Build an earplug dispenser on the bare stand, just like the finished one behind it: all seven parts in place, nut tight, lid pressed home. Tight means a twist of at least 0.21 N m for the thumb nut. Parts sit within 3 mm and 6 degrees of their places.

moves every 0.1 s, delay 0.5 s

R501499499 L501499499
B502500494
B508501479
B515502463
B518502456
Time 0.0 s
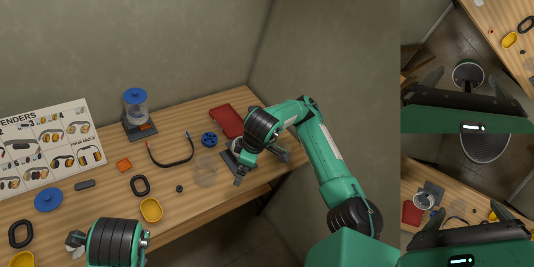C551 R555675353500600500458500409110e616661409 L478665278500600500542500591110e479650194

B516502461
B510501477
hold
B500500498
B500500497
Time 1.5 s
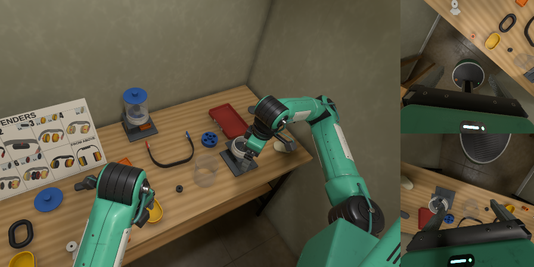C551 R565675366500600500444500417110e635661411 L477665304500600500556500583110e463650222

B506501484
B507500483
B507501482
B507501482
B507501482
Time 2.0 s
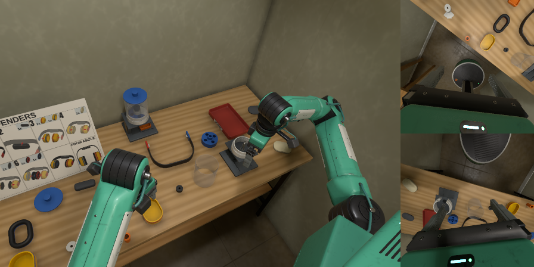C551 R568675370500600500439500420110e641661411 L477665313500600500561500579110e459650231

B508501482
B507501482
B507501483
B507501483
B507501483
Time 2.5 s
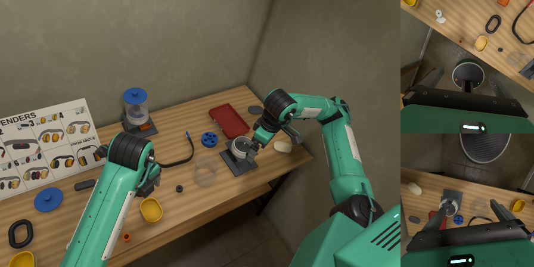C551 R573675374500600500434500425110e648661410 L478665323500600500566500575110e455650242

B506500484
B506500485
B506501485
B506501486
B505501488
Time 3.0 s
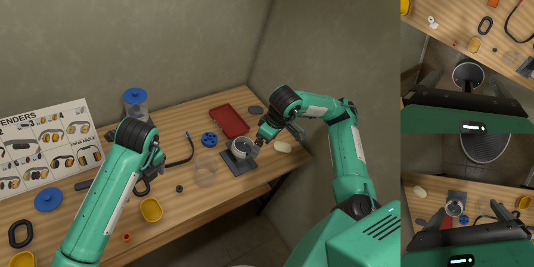C551 R578675378500600500430500429110e655661409 L480665333500600500571500571110e451650254

B504501489
B504501490
B504500491
B503500493
B502500495
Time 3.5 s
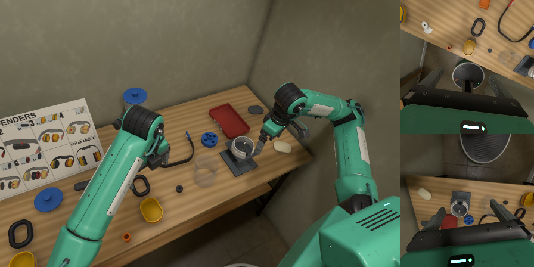C551 R582675381500600500426500433110e660661408 L482665342500600500574500567110e449650264

R500499498 B502500496
hold
B500500499
hold
hold
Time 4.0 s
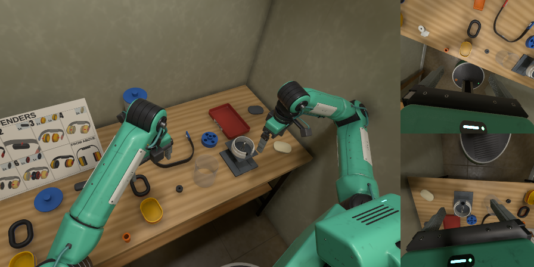C551 R584675383500600500424500435110e664661408 L483665346500600500576500565110e448650270

hold
hold
hold
hold
hold
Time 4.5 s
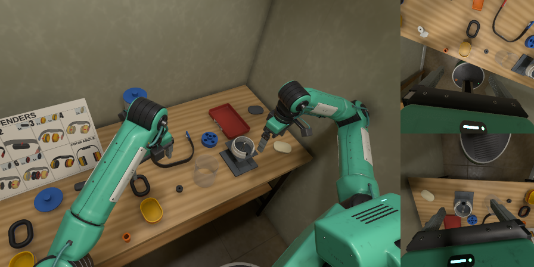C551 R584675383500600500424500435110e664661407 L483665347500600500576500565110e448650271

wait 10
B504502500
B514509500
B528517500
B537523500
B539524500
B532521500
B519512500
hold
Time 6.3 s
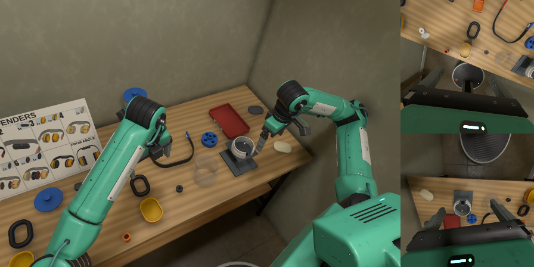C551 R579675385499600500424500435110e657661410 L478665349499600500576501564110e441650273

hold
hold
hold
hold
hold
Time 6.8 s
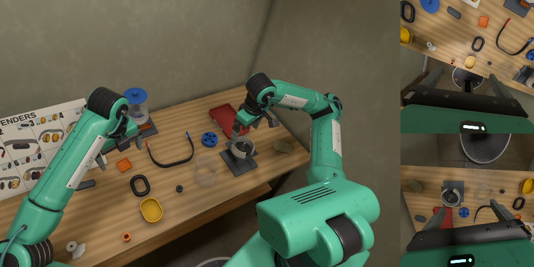C551 R562675390500600500424500435110e643661414 L461666354501600500576500565110e426650277

hold
hold
hold
hold
R500497499 L500498499
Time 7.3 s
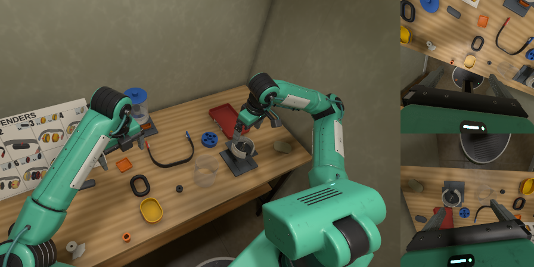C551 R563675390500600500424500435110e642661414 L461666354500600500576500565110e427650278

R500492498e499493500 L500492498e500493501
R500484498e499485500 L500483498e500485501
R500476498e498479501 L501476498e501479501
R501475498e497480501 L501475498e501479502
R500475499e497479501 L500475499e501478502
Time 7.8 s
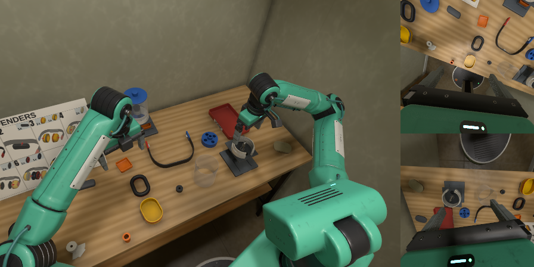C551 R563675390500600500424500435110e643661414 L462665354500600500576500565110e427650278

R500477499e498479501 L500478499e500479501
R500477498e498478501 L500477499e500479501
R500477498e499478500 L500476498e500478501
R500477498e499478500 L500477498e500478501
R500479499e500479500 L500480498e500480500
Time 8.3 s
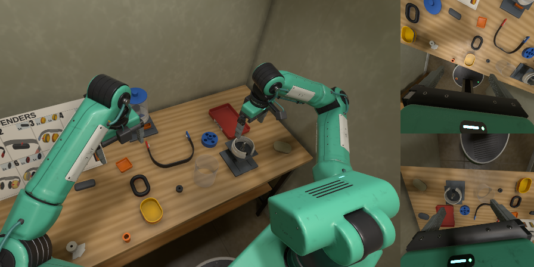C551 R563664390500600500424500435110e642650414 L462654354500600500576500565110e427639278

R500484499e500483500 L500485499e500484500
Re500491500 L500492499e499491501
hold
hold
hold
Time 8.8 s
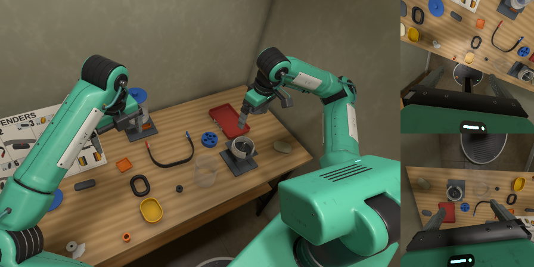C551 R563652390500600500424500435110e642638414 L462642354500600500576500565110e427628278

hold
R496499496499501502500
R490502493497503504500e501498500
R482505489495505508500e500497499
R475506487493506511500e500501500
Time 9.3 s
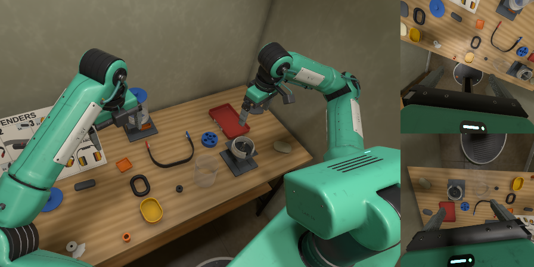C551 R563650390500600500424500435110e643636414 L462641354500600500576500565110e426625278

R471507485491507512500e496505501
R470508485490508512500
R471507487490508512500
R474505489490508511500
R480503491492506509500
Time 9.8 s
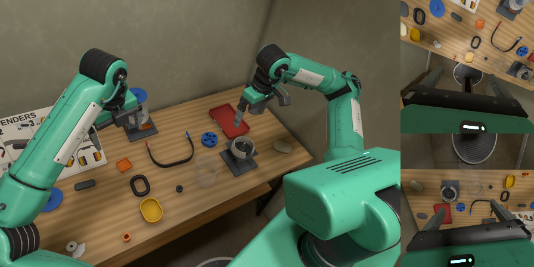C551 R556652387489599493420487441110e643635414 L462640354500600500576500565110e427625278

R487502494495504506500e496510501
R494500496e497509502
Re498505501
hold
hold
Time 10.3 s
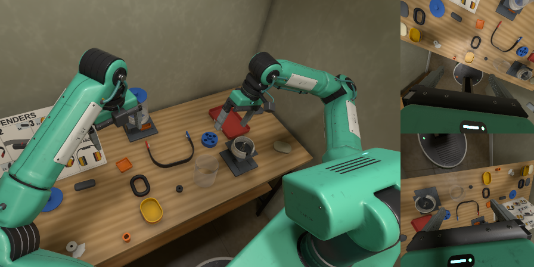C551 R542656381469593480418463456110e642640415 L462640354500600500576500564110e427626278

hold
hold
R500499498
R500498497
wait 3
R497500497498501501500
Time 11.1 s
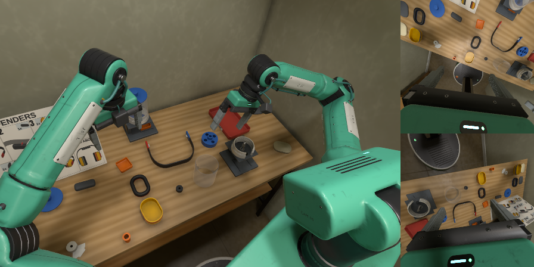C551 R540656381466592479418460458110e641642415 L462640354500600500576500565110e427625278

R492500494496502503500
R486500491494504506500
R481500489492505508500
R478500488490506509500
R477499488488507509500
R478498490487508509500
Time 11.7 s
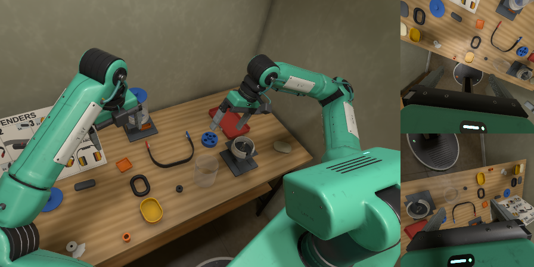C551 R538656379464590476419457460110e640643415 L462640354500600500576500565110e427625278

R480497492487508509500
R482497494488507509500e504510499
R483497495488507508500
R484496497487508508500
R486495499487508508500
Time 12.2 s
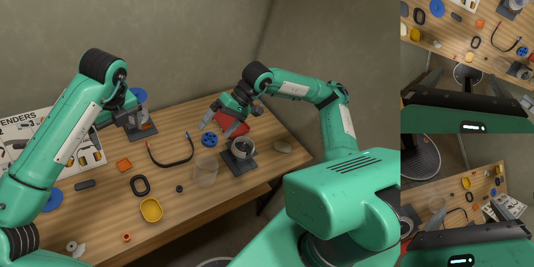C551 R527657374447578466423439480110e639648416 L462640354500600500576500565110e427625278

R488495500488507507500
R489496500489507506500
R492497500491505505500
R495498500494503503500
hold
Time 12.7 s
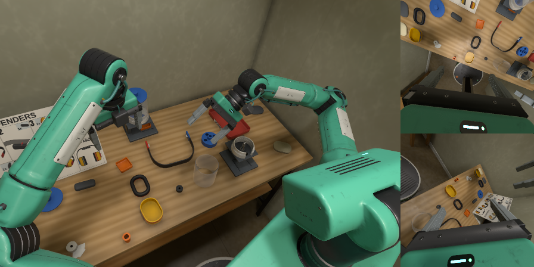C551 R518655373431560458432426506110e641654415 L462640354500600500576500564110e427626278

hold
R500499498
hold
hold
Re494511499
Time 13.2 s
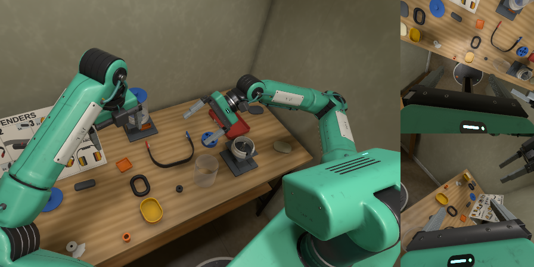C551 R514654374424548456439424521110e642657414 L462640354500600500576500565110e427626278

Re489525498
Re487531497
R500500498e484533496
Re483533495
Re481534494
Re478535492
Re476535490
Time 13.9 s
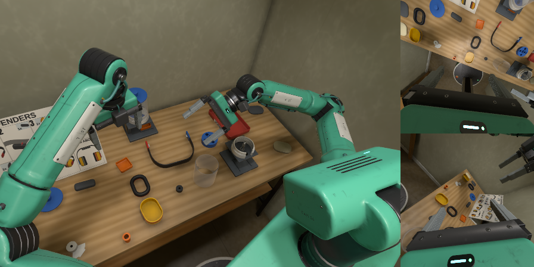C551 R514654374424549456439424521110e639665413 L462640354500600500576500565110e427625278

Re484524493
hold
hold
hold
R500498500498502501500
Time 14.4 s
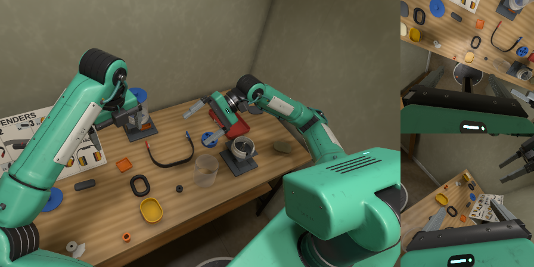C551 R514654374424548456439424521110e629683409 L462640354500600500576500565110e427625278

R498498502496503502500
R496497505493505504500
R495496507490507505500
R495495509488508506500
R495495510487509507500
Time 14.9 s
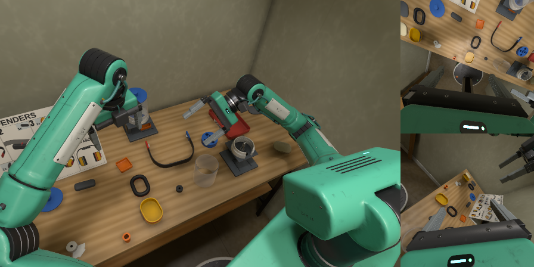C551 R514654374423548457440424523110e628685409 L462640354500600500576500565110e427625278

R496497512486509506500
R498498513486509506500
R500499515486509506500
R501500517487509506500
R502501518487510506500
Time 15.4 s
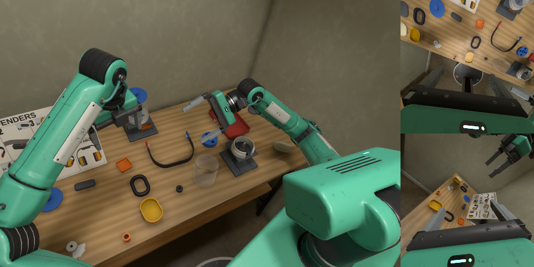C551 R511652378414532459451425544110e632691405 L462640354500600500576500565110e427625278

R504502519486510506500
R507504520486510506500
R508505521487510505500e513516482
R509506521487510505500
R510507522487510505500
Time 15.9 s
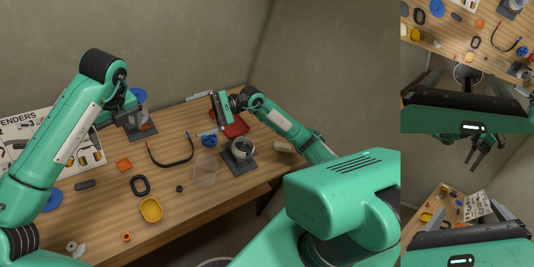C551 R511652388406513469469435569110e639699398 L462640354500600500576500565110e427625278

R513509523487510505500
R516510524488511505500
R518512525488512505500
R520513525488512505500
R522515525488511505500
